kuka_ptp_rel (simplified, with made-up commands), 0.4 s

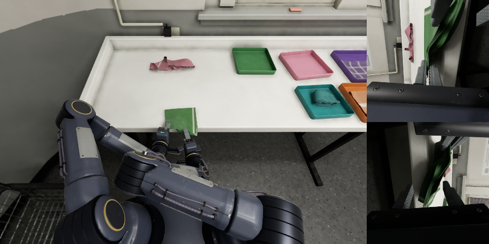R joints -69 106 -34 119 39 -74 -52, 455 -10 10, 95 21 -24, 24 5 97, 60. L joints 24 82 26 125 -10 -88 -143, 488 75 44, 94 -15 -31, -31 5 -95, 5. Torso joints 597. Base. Head 0 56. Camera 44 2 749, 56 0 -83, 0 -100 0

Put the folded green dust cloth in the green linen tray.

R: PTP_REL {A1 1.64, A2 1.42, A3 0.37, A4 -0.24, A5 2.22, A6 -0.41, A7 0.42}
L: GRIP(2.3)
